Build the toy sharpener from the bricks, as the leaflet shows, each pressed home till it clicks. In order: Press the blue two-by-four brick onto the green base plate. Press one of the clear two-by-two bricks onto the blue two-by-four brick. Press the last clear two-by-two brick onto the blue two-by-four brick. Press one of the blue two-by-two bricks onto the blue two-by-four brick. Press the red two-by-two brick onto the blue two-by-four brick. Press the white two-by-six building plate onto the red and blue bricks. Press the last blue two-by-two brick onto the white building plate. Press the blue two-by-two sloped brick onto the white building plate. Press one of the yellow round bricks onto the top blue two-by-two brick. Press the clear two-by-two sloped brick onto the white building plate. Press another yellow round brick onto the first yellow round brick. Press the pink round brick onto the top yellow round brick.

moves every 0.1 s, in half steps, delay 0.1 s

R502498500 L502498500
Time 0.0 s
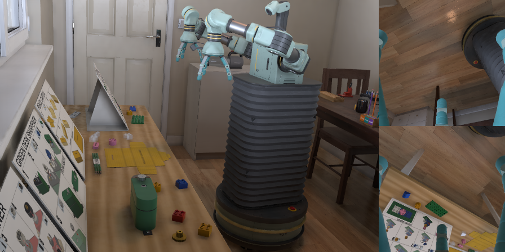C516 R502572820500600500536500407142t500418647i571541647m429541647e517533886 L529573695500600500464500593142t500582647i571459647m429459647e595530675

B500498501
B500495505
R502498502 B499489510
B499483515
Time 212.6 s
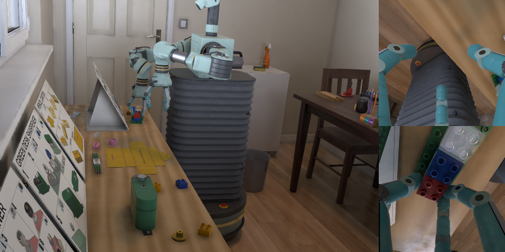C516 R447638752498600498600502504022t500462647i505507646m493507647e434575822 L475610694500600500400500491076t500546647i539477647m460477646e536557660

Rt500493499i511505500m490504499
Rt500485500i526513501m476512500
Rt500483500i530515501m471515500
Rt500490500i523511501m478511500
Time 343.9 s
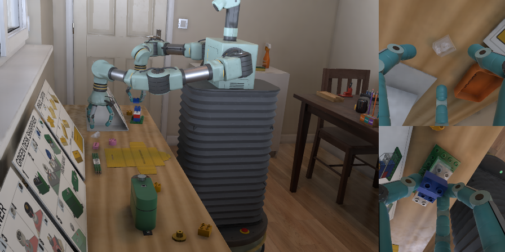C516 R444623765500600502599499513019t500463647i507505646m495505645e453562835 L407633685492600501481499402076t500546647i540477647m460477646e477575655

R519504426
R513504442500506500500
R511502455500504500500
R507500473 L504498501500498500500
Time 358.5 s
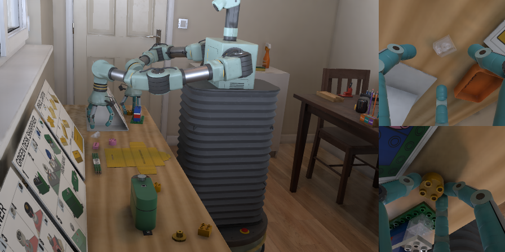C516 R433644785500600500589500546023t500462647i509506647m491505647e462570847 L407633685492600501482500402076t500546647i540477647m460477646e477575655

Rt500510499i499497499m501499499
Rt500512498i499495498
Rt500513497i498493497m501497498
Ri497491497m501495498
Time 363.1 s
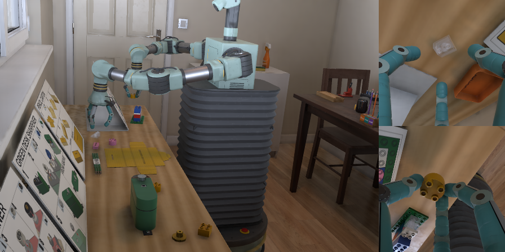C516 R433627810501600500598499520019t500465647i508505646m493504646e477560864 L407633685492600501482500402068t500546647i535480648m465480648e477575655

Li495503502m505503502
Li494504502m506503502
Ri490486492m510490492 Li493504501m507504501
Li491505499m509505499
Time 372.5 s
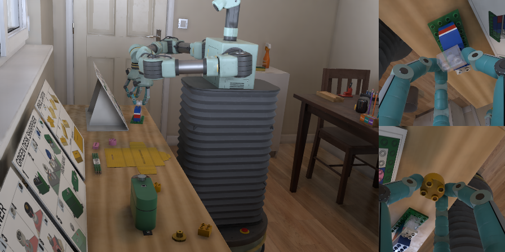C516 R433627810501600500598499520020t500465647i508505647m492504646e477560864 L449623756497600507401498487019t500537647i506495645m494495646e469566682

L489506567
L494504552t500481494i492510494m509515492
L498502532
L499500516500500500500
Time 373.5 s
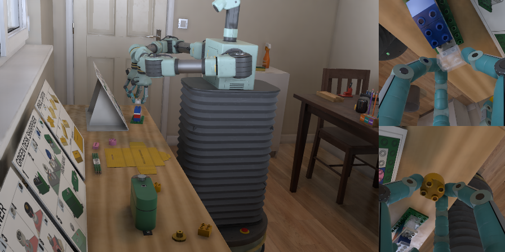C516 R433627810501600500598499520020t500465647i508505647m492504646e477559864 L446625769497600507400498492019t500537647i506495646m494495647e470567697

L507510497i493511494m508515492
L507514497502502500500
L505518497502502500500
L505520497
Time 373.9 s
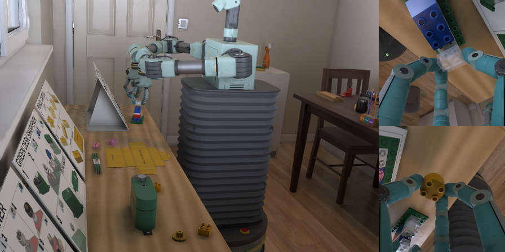C516 R433627810501600500598499520020t500465647i508505647m492504646e477559864 L447627769496600508400497493019t500537647i507495646m494495647e470569696

L505518497
L504514499
L502508498
hold
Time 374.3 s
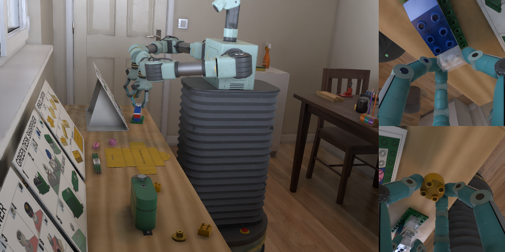C516 R433627810501600500598499520020t500465647i508505647m492504646e477559864 L447630768496600508400497493019t500537647i507495646m494495647e470572696

hold
L502498498
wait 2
L503496496i494511495m508514492
hold
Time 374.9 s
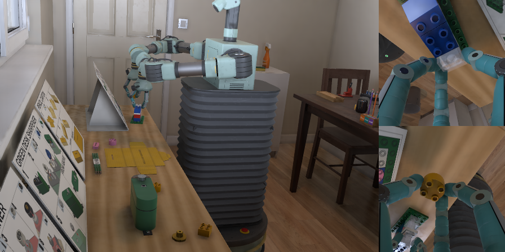C516 R433627810501600500598499520020t500465647i508505647m492504646e477559864 L447631768496600508400497494019t500537647i507495646m494495647e470572696

L501496494
hold
L501498494
L503500496
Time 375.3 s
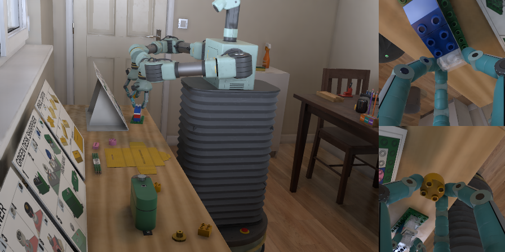C516 R433627810501600500598499520020t500465647i508505647m492504646e477559864 L447631768496600508400497493019t500537647i507495646m494495647e470572695

hold
L504500499
hold
hold
L502498498
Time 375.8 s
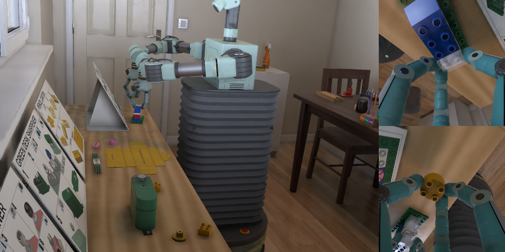C516 R433627810501600500598499520020t500465647i508505647m492504646e477559864 L447631768496600508400497493019t500537647i507495646m494495647e470572695

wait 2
L502502498t500472489i487515488m515518486
L503506496t500469487i484517486m517519483
L502508498t500472489i484517486m517520483
L502510498
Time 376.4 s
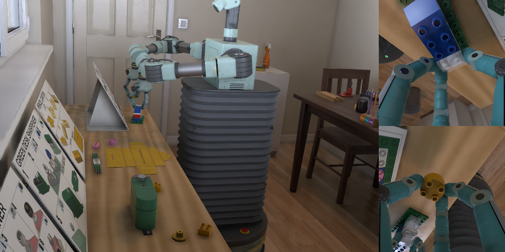C516 R433627810501600500598499520020t500465647i508505647m492504646e477559864 L447632768496600509400496494018t500537647i506495645m494495646e470573695

L502512498
L500514498
L500516498
L500514498
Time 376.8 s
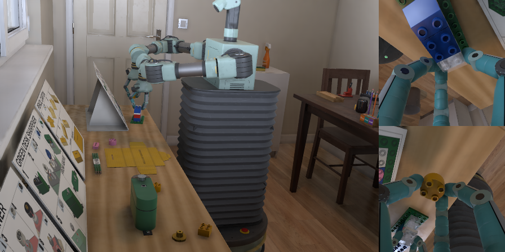C516 R433627810500600500598500520020t500465647i508505647m492504646e477559864 L447633768496600509400496494018t500537647i506496645m494495646e470573695

L500514498
hold
Li486517487m516520485
hold
Lt500473491i478514482m524515480
hold
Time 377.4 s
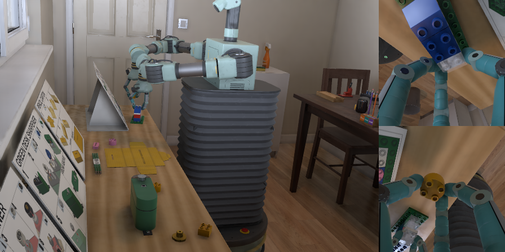C516 R433627810500600500598500520020t500465647i508505647m492504646e477559864 L447633768496600509400496494018t500537647i506496645m495495646e470573695

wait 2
L503508496
L502502498
L502498498
L503496496
L503496496
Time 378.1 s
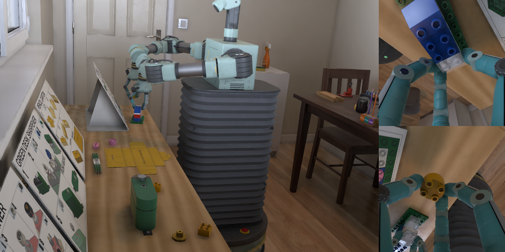C516 R433627810501600500598499520020t500465647i508505647m492504646e477559864 L447633768496600509400496493018t500536647i505495645m495494646e470573695

L503494496
hold
hold
hold
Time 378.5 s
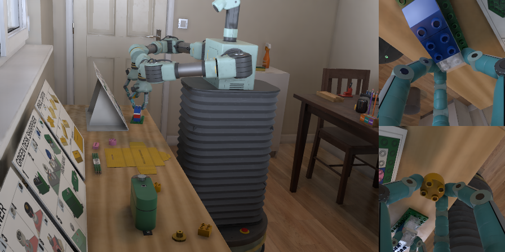C516 R433627810501600500598499520020t500465647i508505647m492504646e477559864 L447632767496600508400497493018t500536647i505495645m495494646e470573695

L502498498
hold
L502500498
hold
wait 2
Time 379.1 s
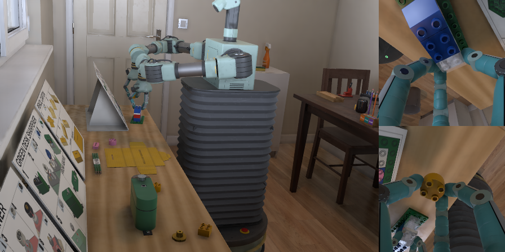C516 R433627810501600500598499520020t500465647i508505647m492504646e477559864 L447633767496600509400497493018t500536647i505495645m495494646e470573695

Lt500486496i488508492m513509491
Lt500499500i499500500m501500500
Lt500501500i501499500m499499500
Lt500503500i502499500m498499500
Lt500503499i503499499m497499499
Lt500507500i511495500m490496500
Lt500515500i526487501m475488500
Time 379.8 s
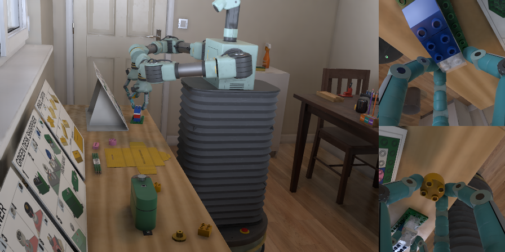C516 R433627810501600500598499520020t500465647i508505647m492504646e477559864 L447633767496600508400497493026t500540646i509492645m492492646e470573695

Lt500517500i529485501m470485500
Lt500510500m477488500
Lt500501500m488494500
Lt500496500m495498500
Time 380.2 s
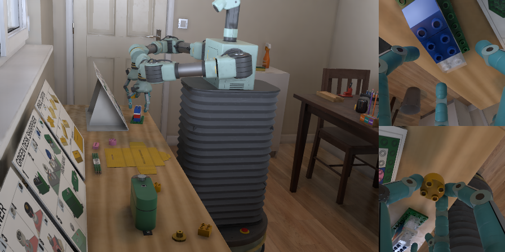C516 R433627810501600500598499520020t500465647i508505647m492504646e477559864 L447633767496600508400497493079t500556647i537478647m463478646e470573695

Lt500494500
Lt500494500i501500500
Lt500494500
hold
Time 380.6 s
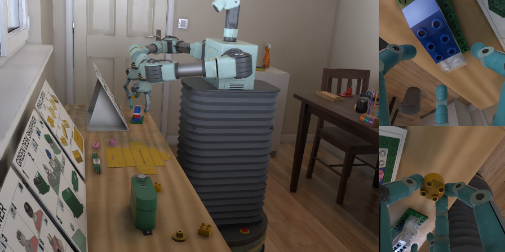C516 R433627810501600500598499520020t500465647i508505647m492504646e477559864 L447633767496600508400497493078t500550647i539477646m460477647e470573695

hold
Lt500499500
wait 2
L502480498
L503464496
L506444491
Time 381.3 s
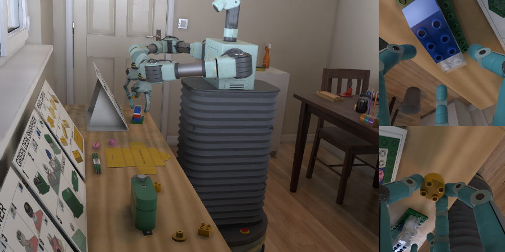C516 R433627810501600500598499520020t500465647i508505647m492504646e477559864 L447632767496600508400497493076t500547647i539477646m460477647e470573695

L510434480500498500500
L516440450496494497500
L522452421494492497500e497474434
Re496504497 L529466392493488497500
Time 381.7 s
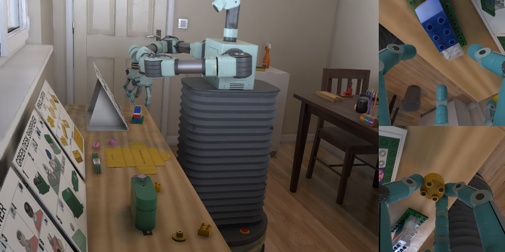C516 R433627810501600500598499520020t500465647i508505647m492504646e477559864 L448623764496600508400497493076t500547647i539477646m460477647e469566691

L532476376491486496500
L535482364491486494500
L535480362491486494500
L535482362493484495500
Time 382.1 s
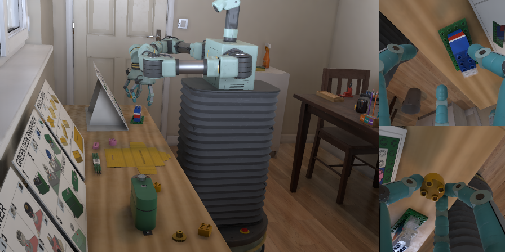C516 R433627810501600500598499520020t500465647i508505647m492504646e477560864 L453619745498600503401498485076t500547647i539477646m460477647e470564674

L537488365494482497500
L532496368496482497500
L530500369498482498500
L530504367498480498500
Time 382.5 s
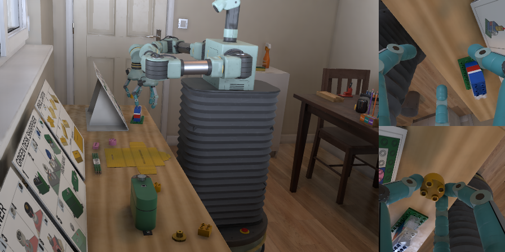C516 R433627810501600500598499520020t500465647i508505647m492504646e477560864 L458617722499600500403499476076t500547647i539477646m460477647e475562654

L534504366498480500500
L533506362498480500500
L529504361500480500500
L525502360500480500500
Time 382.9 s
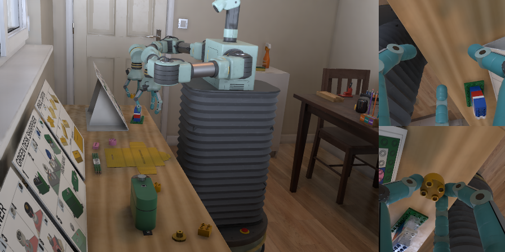C516 R433627810501600500598499520020t500465647i508505647m492504646e477560864 L463618700500600500406500465076t500547647i539477646m460477647e486563634

L525496360500482500500
L523496360498482500500
L524498358498480500500
L527502363498480500500
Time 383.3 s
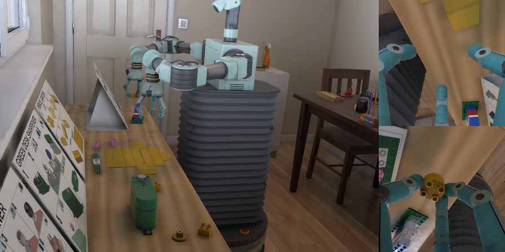C516 R433627810501600500598499520020t500465647i508505647m492504646e477560864 L467618676500600500411500455076t500547647i539477646m460477647e503562616

L530502367500480500500
L530504367500480500500
L531506363500480500500
L530508359500480500500
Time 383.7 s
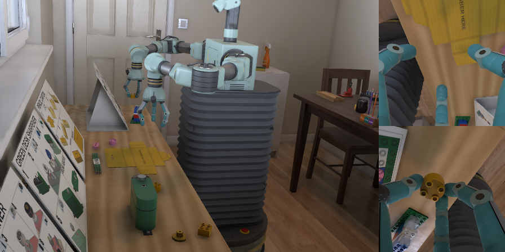C516 R433627810501600500598499520020t500465647i508505647m492504646e477560864 L472618654500600500417500445076t500547647i539477646m460477647e522561604

L530508357498482500500
L528506357498482500500
L528504359498480500500
L525502360500480500500
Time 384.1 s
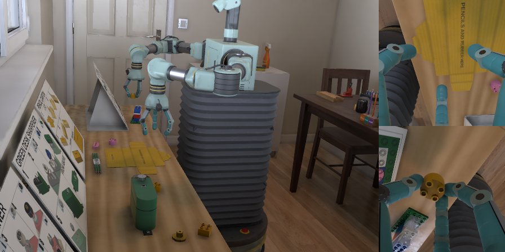C516 R433627809501600500598499520020t500465647i508505647m492504646e477560864 L477620630500600500423500436076t500547647i539477646m460477647e540561598

L525502362500480500500
L527500365498480502500
L530500365498480502500
L530502367498482502500
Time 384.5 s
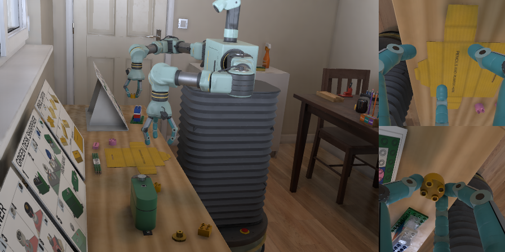C516 R433627809501600500598499520020t500465647i508505647m492504646e477560864 L481621606500600500432501427076t500547647i539477646m460477647e551560596

L530506367498484500500
L524518368498488500500
L519528373498492500500
L512534386
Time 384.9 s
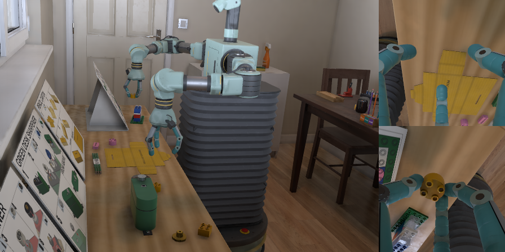C516 R433627809500600500598500520020t500465647i508505647m492504646e477560864 L486622584500600500439500421076t500547647i539477646m460477647e555560596

L508532406
L506526426
L504520446
L502510468
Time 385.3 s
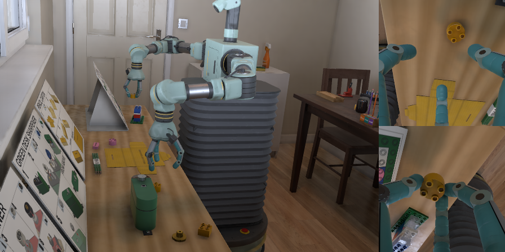C516 R433627809501600500598499520020t500465647i508505647m492504646e477560864 L487628566500600500440500420076t500547647i539477646m460477647e551562596

hold
hold
hold
hold
hold
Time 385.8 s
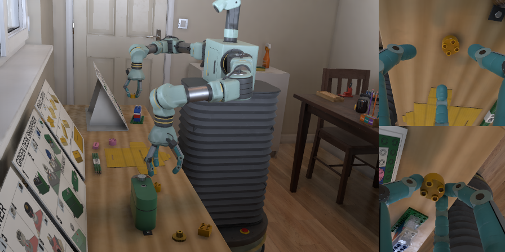C516 R433627809501600500598499520020t500465647i508505647m492504646e477560864 L487630562500600500440500420076t500547647i539477646m460477647e549563597

hold
L501496504
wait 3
R503496493500502500500
R508492481
